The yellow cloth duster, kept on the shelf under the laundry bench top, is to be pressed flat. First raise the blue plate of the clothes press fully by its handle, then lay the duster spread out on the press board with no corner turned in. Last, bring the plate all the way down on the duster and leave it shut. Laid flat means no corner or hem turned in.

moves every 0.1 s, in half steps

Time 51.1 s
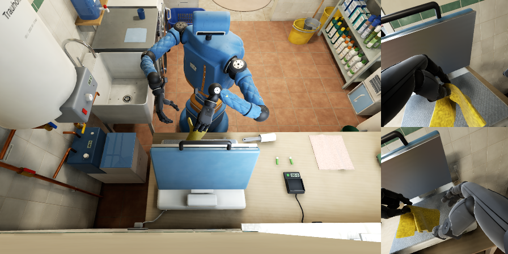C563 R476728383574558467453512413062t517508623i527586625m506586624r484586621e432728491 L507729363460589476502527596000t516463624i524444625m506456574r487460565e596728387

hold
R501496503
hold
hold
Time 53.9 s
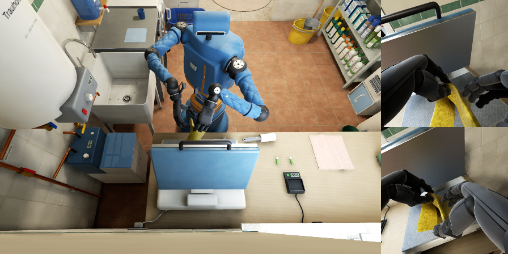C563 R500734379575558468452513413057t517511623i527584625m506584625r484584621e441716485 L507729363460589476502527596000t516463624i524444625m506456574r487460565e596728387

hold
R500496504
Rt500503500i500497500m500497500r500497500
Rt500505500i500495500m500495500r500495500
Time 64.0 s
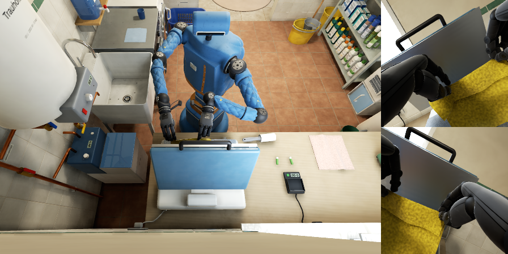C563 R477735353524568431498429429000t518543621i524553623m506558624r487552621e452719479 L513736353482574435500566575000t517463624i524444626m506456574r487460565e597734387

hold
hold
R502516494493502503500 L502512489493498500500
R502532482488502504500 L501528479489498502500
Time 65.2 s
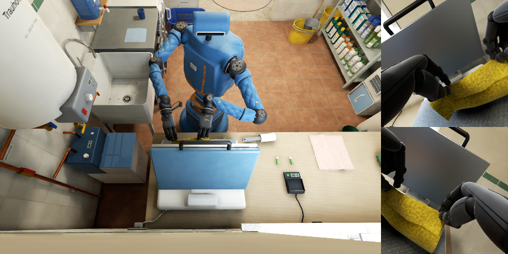C563 R477752361520578441504439421000t518543621i524553623m506557624r487552621e445731483 L513753361482582446502555584000t517463624i524444625m506456574r487460565e597738388

R502544542525496506500 L500544538525504494500
R504544543526496507500 L500544538526504493500
R502544542527496506500 L499544539526504493500
R503544540527496506500 L499544539525502494500
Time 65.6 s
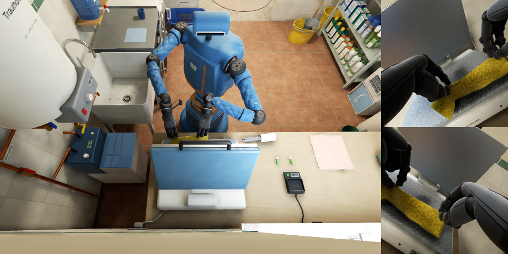C563 R477763370518589459509457410000t518543621i524553623m506557624r487551621e441728485 L513764370485592464507537593000t517463624i524444625m506456574r487460565e596740388

R501542539525498506500 L500542538525502494500
R502540534522498507500 L500540533523502493500
R500536526517498506500 L499536523518502495500
R502532515513498506500 L499532513512502496500
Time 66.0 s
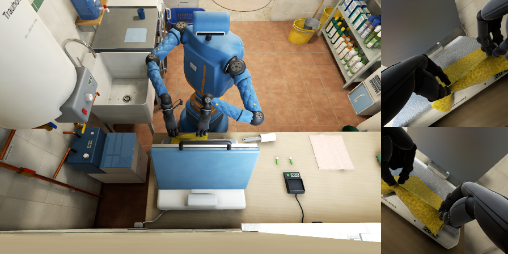C563 R477773376514595473512471405000t518543621i524553623m506557624r487551621e440728485 L513773376488597479509522597000t517463624i524444625m506456574r487460565e595743388

R501524503510498506500 L499524502509502496500e502498501
R501516491507500504500 L501516491508500495500
R502508489502500504500 L501508487
R501504491501500503500 L500502488501500498500
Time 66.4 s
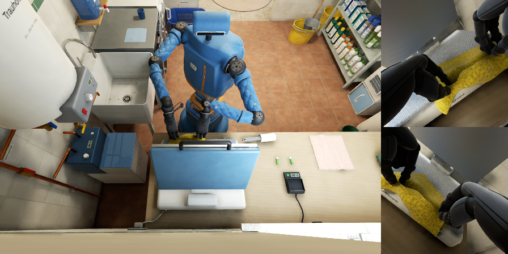C563 R477777374511597477514476404000t518543621i524553623m506558625r487551621e444729483 L513777374491598484510517598000t517462624i524444625m506456574r487460565e596743388

hold
R499498502
L501498503
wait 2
Lt500501500i500500499
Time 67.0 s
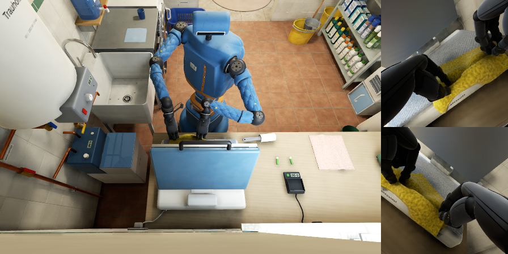C563 R477777374511597477514476404000t518543621i524553623m506558625r487551621e446730482 L513777374491598484510517598000t517462624i524444625m506456574r487460565e596743388

Lt500504500i500496500r500500501
Lt500506500i501494500m500500501
Lt499506500r500500501
Lt499505500
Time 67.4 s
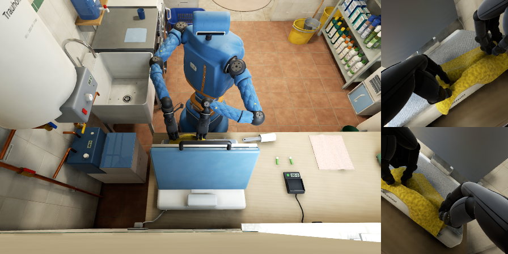C563 R477777374511597477514476404000t518543621i524553623m506558625r487551621e446730482 L513777374491598484510517598004t517468624i525439625m506456575r487460566e596743388

hold
hold
Lt500503500i500497500
L499494502499502502500t500509500i501492500
L500488500496504502500t500510500
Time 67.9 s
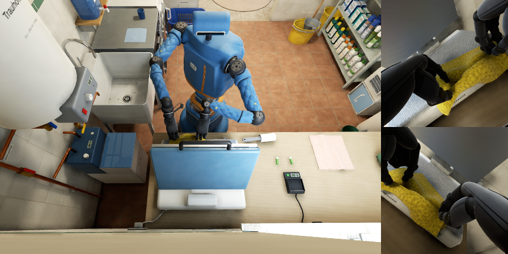C563 R477777374511597477514476404000t518543621i524553623m506558625r487551621e446730482 L513777373490598483510518598011t517473624i525435625m506456575r487460566e596743388

L500476496490508512500
L496464488484512521500t500498500i500501500
L476472478484512518500t500495500
L453486470486510515500i500503500
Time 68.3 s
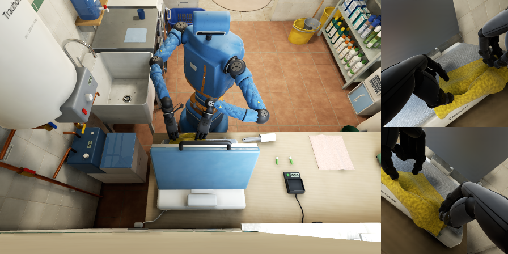C563 R477777374511597477514476404000t518542621i524553623m506558625r487551621e446730482 L510771370478594475515528595016t517477624i525432625m506456575r487460566e601741390

L440498464490508512500t500498500
L441502462491506511500t500495499i499506499m500500499r500500499
L442502465492506509500t500499500i500503500m500499500r500500501
L445504467494506510500t500496500i500505500e464514494
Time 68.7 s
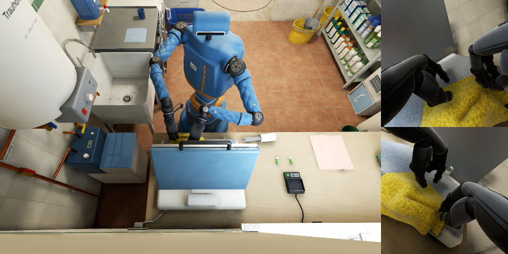C563 R477777374511597477514476404000t518542622i524553623m506558625r487551621e446730482 L497772361469590470517536592009t517472623i525437625m506456574r487460566e594745388

L461512475495504508500m500500501e476510497
L479522484t500496500i500503500
Rt500502499i500499500m500498499r500503500 L492526490t500496500r500500499
Rt500496501i500504501m500501499r499506500 L498524496t500499500i500502500m500500499
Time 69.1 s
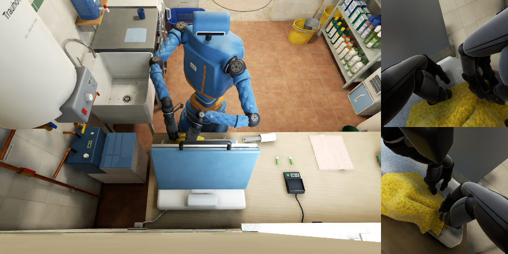C563 R477777374511597477514476404000t518542622i524553623m506558625r487552621e446730482 L491777356465589469518538591004t517469623i525440625m506456575r487460567e591748388

Rt499486502i501512502m500508500r499514500 L500514500t500495499i499507498m500500498r500500498
Rt499481502i501516501m500514500r498517500 Lt500501500i500501500m500500499r500501500
Rm500511500 Lt500498500i500503499r500500499
Rt500493500m500505500 Lt499503501i500496501m500500501r500500501
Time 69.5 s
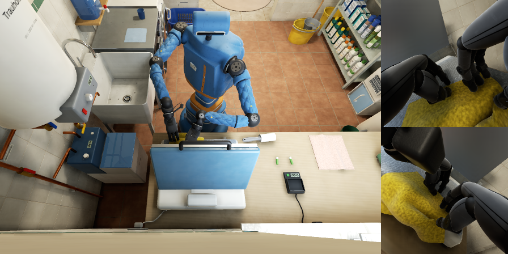C563 R477777374511597477514476404028t517525624i525568624m506569624r485569621e446730482 L491778356465588469518539590000t518464622i524444624m506456574r487460566e591748388

Lt499503502
hold
Lt498505501
R501494506t500497500i500503500m500503500r500502500 Lt498505501
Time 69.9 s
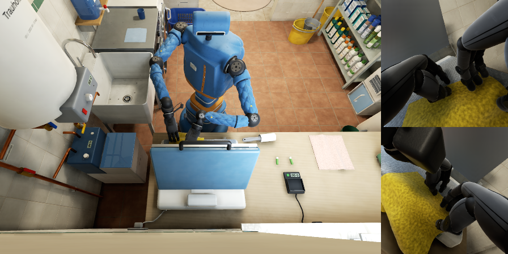C563 R477777374511597477514476404030t517523623i526570624m506570624r485571621e446730482 L491778356465588469518539590000t518464623i525441625m506456575r487460567e591748388

R501478513 Lt498506501
R498462522t500497500r500502500 L503502499498500499500
R489450536497502498500t500498500i500502500m500502500r500502500 L506502483497498498500t498506502
R480446546490506496500t500497500i500503500m500503500r500503500 L513504465495496497500t498506501
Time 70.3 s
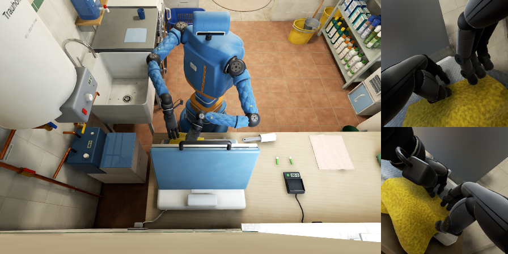C563 R476770378511596476513474404037t517520623i526573624m506574624r485574621e440725485 L491778354465588468517540590001t517466624i525441625m506456575r487460567e591748388

R464446560484508492500t500496500i500503500m500503500r500503500e423488562 L516504453492496497500
R452448571479510489500t500497500e412506582 L517506447490496496500
R446448577475512487500t500495500i500504500m500504500r500504500 L518506445492494495500
R447450575475512487500t500498500i500503500m500502500r500503500 L519506444493494496500
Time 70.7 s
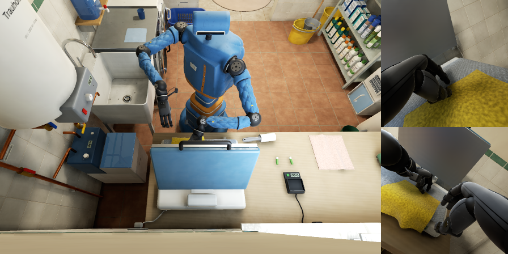C563 R467758392515590460503459409044t517516623i526577624m506577624r485577621e422725502 L494778343468587462516545588001t517466623i525441625m506456575r487460567e592747389

R446450574475512487500t500495500i501505500m500505500r500505500 L520504442490494496500t497506501
R446450574475512487500t500498500i500502500m500502500r500502500 L519506444490496496500
R449452572475512487500t500494500i500505500m500506500r500505500 L518506445490496496500
R454456565477512488500t500498500i500502500m500502500r500502500 L521506445490494496500
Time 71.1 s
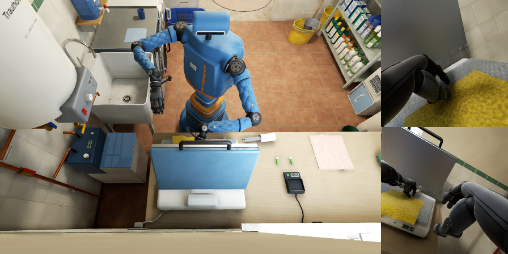C563 R455747407519579441490442419053t516512623i527581624m506582624r484582621e410733522 L498778330471584455514550585001t517466623i525441625m506456575r487460567e593747389

R463468550482510491500t500495500i500504500m500504500r500505500 L521506445493494496500e490498496
R475478532489506495500i500503500 L520504446493494496500t498506502e490496496
R489488514 L514494459492496497500
R498496506498500499500m500501500 L512482477t498507502i500499500
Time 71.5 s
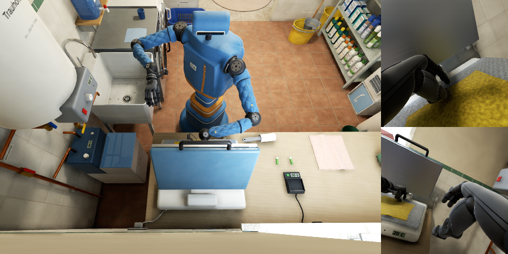C563 R449741414519572433483435426061t516508623i527585625m506585624r484586621e408738532 L501777319475583449512555583003t516468624i525441625m506456575r487460567e592746388

L509468496498498499500t499505501
L508452517i500498500
L509440541503500499500t501502499i500495500
L515438559506502499500t502497498i500499500
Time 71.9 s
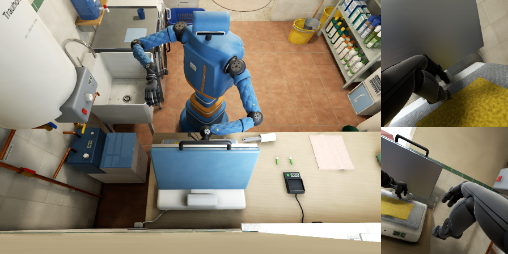C563 R449742414519572433483435426062t516507623i527586625m506586624r484586621e408738532 L503768322476583450512554583009t515473625i525438625m506456575r487460567e594743388

L518436568507502497500t502501499i501495500
L519434574508500498500t501500499i500498500
L519436574508500498500t500506500i501493500
L518440568507502497500t500502500i500498500e514472500
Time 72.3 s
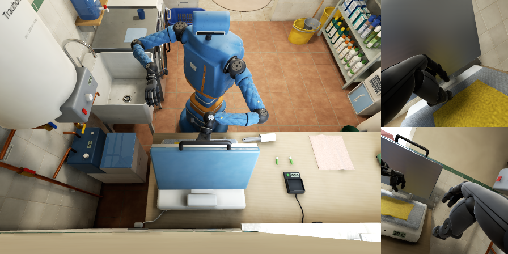C563 R449742414519572433483435426062t516507623i527586625m506586624r484586621e408738532 L507755337476586454513549586012t517473624i525434625m506456575r487460567e600737389

L514452552507502497500t500506500i501494500
L511468535t500510500i501490500
L504484519
L502492508
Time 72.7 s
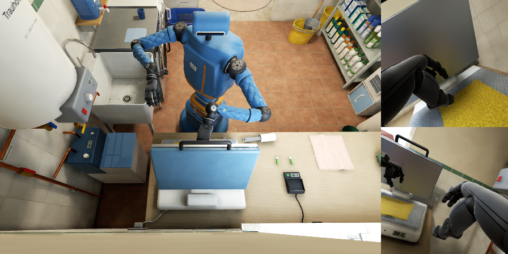C563 R449742414519572433483435426062t516507623i527586625m506586624r484586621e407738532 L509748345477587457515547587027t517483624i526424625m506456575r487460567e602734389

hold
hold
Lt500501500
hold
hold
R501498503
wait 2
L500514486500498500500t500498500i500501500
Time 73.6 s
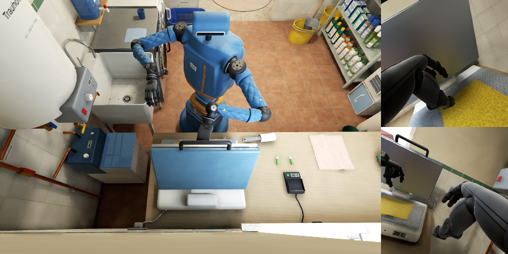C563 R449742414519572433483435426062t516507623i527586625m506586624r484586621e407738532 L509748345477587457515547587030t517485624i526422625m506456575r487460567e602734389

L503534466497496501500t501494499i500505499m500500499r500500499
L504552448494494501500t500498500i500502500m500500501r500499500
L506564435494494501500t500494500i499506500m500500501r500500501
L504568431494494501500t500490500i499510500r500500501
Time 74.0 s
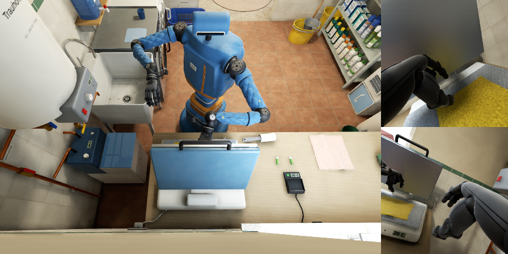C563 R449742414519572433483435426062t516507623i527586625m506586624r484586621e407738532 L510759334478586454511549587024t517481624i526426625m506456575r487459567e602738389

L504566434494494501500t500489500i499511500
R501498503 L503556450494494501500t500490500i499511500m500500499
L504542467t500499500i500502500r500500499e487512499
L501534484497498501500t500495498i499506498m500500498r500500498
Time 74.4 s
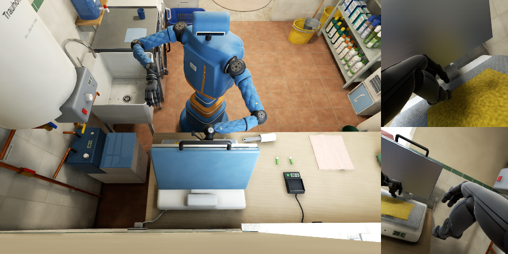C563 R449742414519572433483435426062t516507623i527586625m506586624r484586621e408738532 L511772322480585451508551585006t517470624i525438625m506456575r487460567e599742389

L500530493t500497500i500502500m500501500r500500499
L500526493t500499500i500502500m500500501
L501518487t501496499i500504499m500500499r500500499
L501508479t500500501i500500501m500499500r500500501
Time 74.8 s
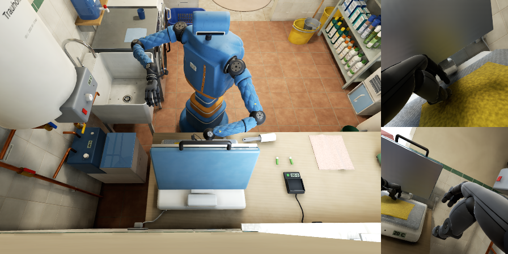C563 R449742414519572433483435426062t516507623i527586625m506586624r484586621e408738532 L511778319480584450507552585000t518465622i525441624m506456575r487460566e598744389

L500500474t500500501i500502500r500500501
L500480486t499505502i500498501m500500501
L501462503t499504501i500500499
R501496503 L500448519496500500500i500499500
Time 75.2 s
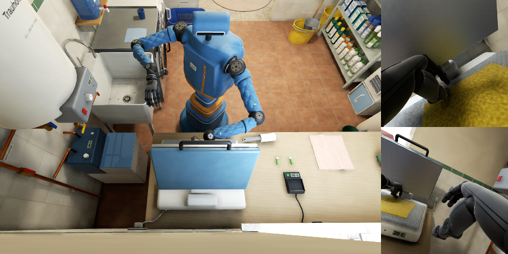C563 R449742414519572433483435426062t516507623i527586625m506586624r484586621e408738532 L511775315480584450507552585001t517467623i525441625m506456575r487460567e597743389

L497444534495500497500t499502500i500498500
L494438553494500494500t500507500i501492501
L491430570491502492500t500503500i500496500
L491426577489502491500t500507500i501493500e496480495
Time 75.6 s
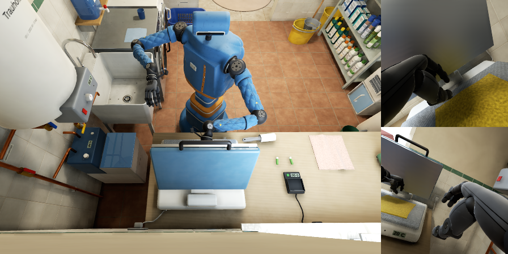C563 R449742414519572433483435426062t516507623i527586625m506586624r484586621e408738532 L510762326483582446510556582009t517471624i525436625m506456575r487460567e598740389

L491422577489500491500t500502500i500498500e488480492
L492418573488500492500t500507500i501493500e479482492
L491412566487500494500t500502500i500498500
L493404552485500498500t500507500i501493500
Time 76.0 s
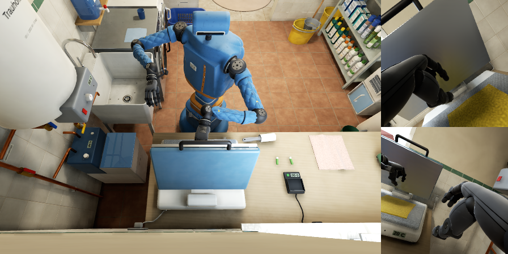C563 R449742414519572433483435426062t516507623i527586625m506586624r484586621e408738532 L508744341487578438513563577017t517477624i526430625m506456575r487460567e596736387

L494400539484500499500t500509500i501491500
L495396530483502501500
L497394524482502503500e477474492
L496396521481500504500i500499500e477468492
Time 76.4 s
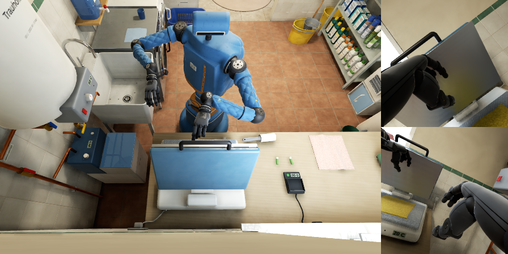C563 R449742414519572433483435426062t516507623i527586625m506586624r484586621e408738532 L507722347486569429513572568029t517485624i526422625m506456575r487460567e591731385

L495396518481500504500
L496394510483500504500
L497394498487502501500
L496396483492502502500
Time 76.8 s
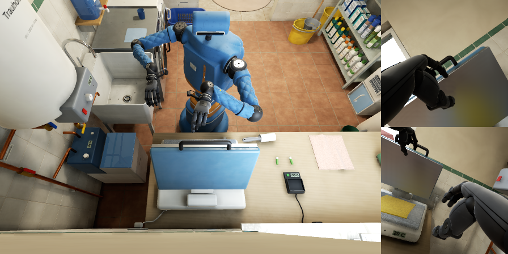C563 R449742414519572433483435426062t516507623i527586625m506586624r484586621e408738532 L506698348484560421512580558030t517485624i526422625m506456575r487460567e586724384

L497398472494500501500e472458499
L496404465
L496412465
L498434473
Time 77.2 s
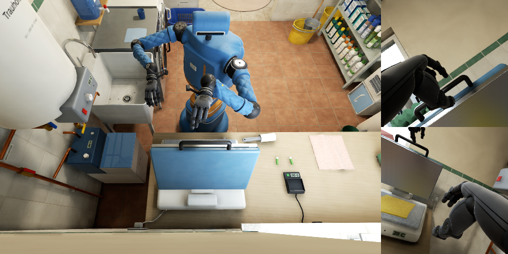C563 R449742414519572433483435426062t516507623i527586625m506586624r484586621e408738532 L505678340484558420512581557030t517485624i526422625m506456575r487460567e579715384

L499454483
L500476493
hold
hold
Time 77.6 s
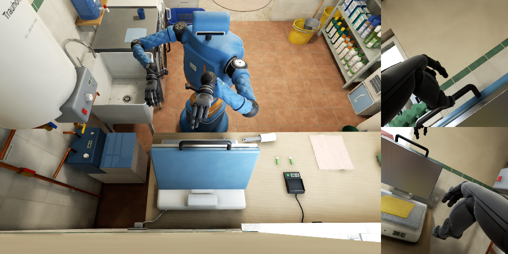C563 R449742414519572433483435426062t516507623i527586625m506586624r484586621e408738532 L504672338484558420512582557030t517485624i526422625m506456575r487460567e577713384

hold
L501496503t500501500i500499500
Lt500507501i501492501m500499511r500501505
Lt500516501i502484501m500490531r500499524
